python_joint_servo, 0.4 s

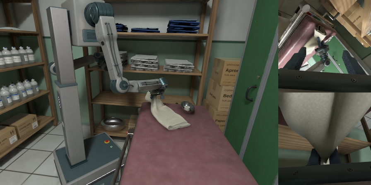R joints 3 14 83 54 -80 97, 505 -226 743, 16 63 -76, -97 24 0, 15. L joints -31 0 136 44 -67 78, 341 107 935, 54 -64 -54, 76 10 64, 80. Torso joints 837. Camera -334 -1102 1199, 59 74 -33, 79 -61 2
right.servo_j([0.058, 0.249, 1.457, 0.946, -1.390, 1.695])
right.gripper.move(0.015)
left.servo_j([-0.544, 0.007, 2.375, 0.775, -1.175, 1.356])
left.gripper.move(0.080)
torso.move(0.837)

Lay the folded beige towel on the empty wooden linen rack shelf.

right.servo_j([0.150, 0.109, 1.366, 0.803, -1.377, 1.706])
right.gripper.move(0.008)
left.servo_j([-0.526, 0.002, 2.377, 0.814, -1.182, 1.696])
